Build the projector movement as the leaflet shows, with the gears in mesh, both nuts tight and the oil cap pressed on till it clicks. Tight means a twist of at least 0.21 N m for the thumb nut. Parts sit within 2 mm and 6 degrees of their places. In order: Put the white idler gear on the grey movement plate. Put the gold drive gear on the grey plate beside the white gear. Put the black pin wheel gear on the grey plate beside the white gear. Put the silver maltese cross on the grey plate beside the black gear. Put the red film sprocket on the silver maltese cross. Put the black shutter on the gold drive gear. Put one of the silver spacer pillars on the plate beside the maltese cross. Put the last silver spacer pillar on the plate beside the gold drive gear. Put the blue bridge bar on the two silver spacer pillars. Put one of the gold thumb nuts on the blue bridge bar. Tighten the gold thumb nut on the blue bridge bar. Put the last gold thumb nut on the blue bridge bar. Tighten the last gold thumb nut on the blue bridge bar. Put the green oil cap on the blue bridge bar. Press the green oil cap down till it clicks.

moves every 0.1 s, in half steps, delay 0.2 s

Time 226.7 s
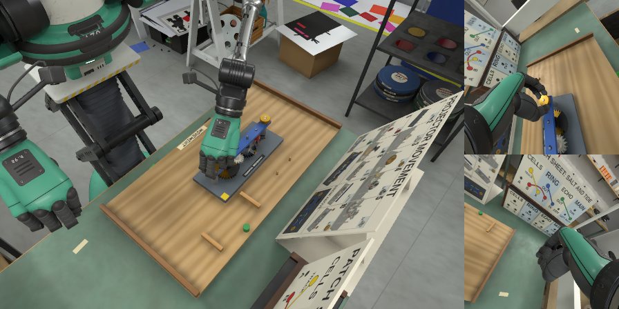C552 R440615311500600500571500430000t521544580i517548624m506544575r490540566l478538559e342595338 L492656363500600500542500591018t515470624i524436625m506436625r489457556l478458551e510595467

L499500498500606500500
L497500500500606500500
L497500500500604500500e427484389
L497500500502588499500
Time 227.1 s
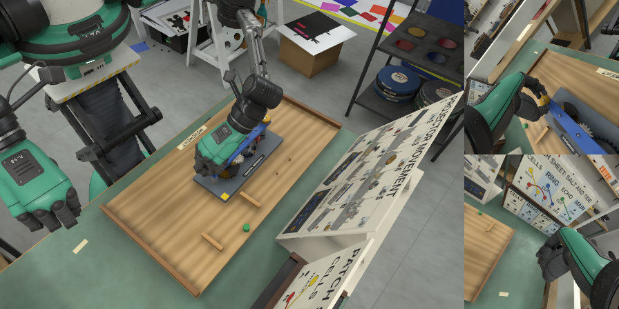C552 R440615311500600500571500430000t521544580i517548624m506544575r490540566l478538559e342595338 L491656363499600499592501539018t515470624i524436625m506436625r489457556l478458551e505605454

L497498500502566496500
L498498501502538496500
hold
hold
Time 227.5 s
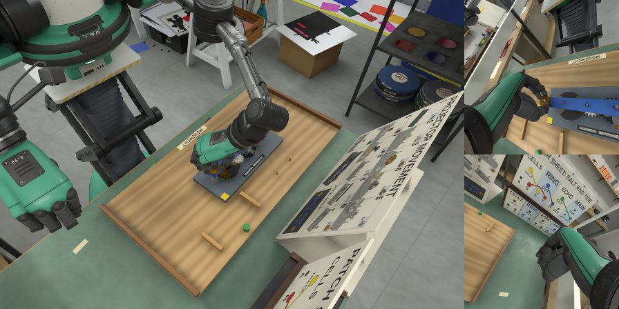C552 R440615311500600500571500430000t521544580i517548624m506544575r490540566l478538559e342595338 L491656363499600499599501484018t514470624i524436625m506437625r489457556l478458551e490603434

hold
L498500501502494499500t501484495i499508497m500507497
L498500501502488499500t501500500i500500501m500501500
L498500501502484499500t500501500i500499500m500499500
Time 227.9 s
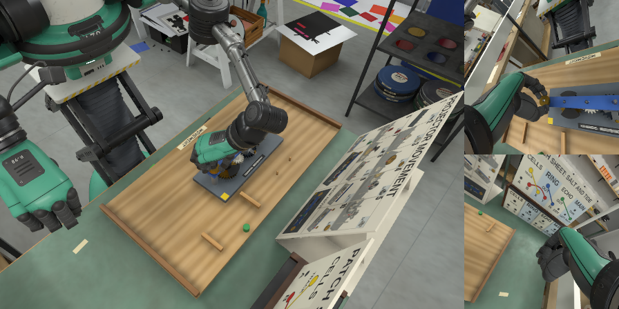C552 R440615311500600500571500430000t521544580i517548624m506544575r490540566l478538559e342595338 L491656363499600499598501482018t514470624i524436625m506436625r489457556l478458551e488603432

L501500502502480499500t500501500i500498500m500498500
L501500502500466500500t500500499i500497500m500498500
L501500502499448498500t501501500i500497500m500497500e556502565
L501500502500422500500t501506500i500494500m500494500r500502504l501502502
